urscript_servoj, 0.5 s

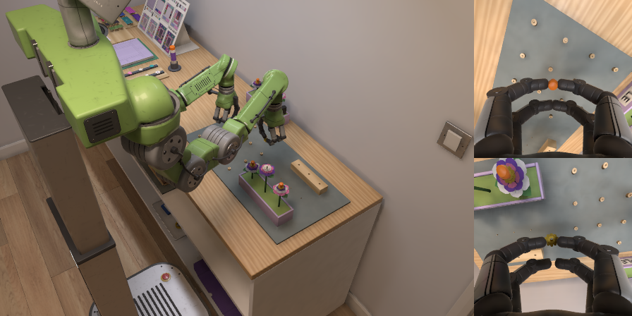R joints -19 25 40 42 130 135 67, 597 -14 159, 1 1 -100, 15 99 1, 14, tips 19 -16 130, 18 13 131, -18 10 129, -18 -10 129. L joints 2 3 54 48 131 134 -28, 557 215 111, 0 -1 -100, 91 40 0, 10, tips 19 12 130, 18 -13 131, -18 -6 130, -18 6 130. Torso joints 778. Base. Camera -178 -898 1180, 42 59 -69, 82 -57 0
servoj([-0.3376, 0.4406, 0.7041, 0.7316, 2.2645, 2.3630, 1.1728]) # right
rq_move(227) # right
set_thumb([0.019, -0.016, 0.130]) # right
set_index([0.018, 0.013, 0.131]) # right
set_middle([-0.018, 0.010, 0.129]) # right
set_ring([-0.018, -0.010, 0.129]) # right
servoj([0.0367, 0.0543, 0.9484, 0.8422, 2.2853, 2.3300, -0.4806]) # left
rq_move(235) # left
set_thumb([0.019, 0.012, 0.130]) # left
set_index([0.018, -0.013, 0.131]) # left
set_middle([-0.018, -0.006, 0.130]) # left
set_ring([-0.018, 0.006, 0.130]) # left
set_torso([0.778])
set_base([0.000, 0.000, 0.0000])

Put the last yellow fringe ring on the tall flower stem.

servoj([-0.2814, 0.2222, 1.0639, 0.7231, 2.0642, 2.6284, 0.9056]) # right
rq_move(255) # right
set_thumb([0.019, -0.015, 0.130]) # right
set_index([0.018, 0.010, 0.130]) # right
rq_move(255) # left
set_thumb([0.019, 0.009, 0.128]) # left
set_index([0.018, -0.008, 0.128]) # left
set_middle([-0.018, -0.001, 0.127]) # left
set_ring([-0.018, 0.001, 0.128]) # left
set_base([0.000, 0.000, -0.0002])
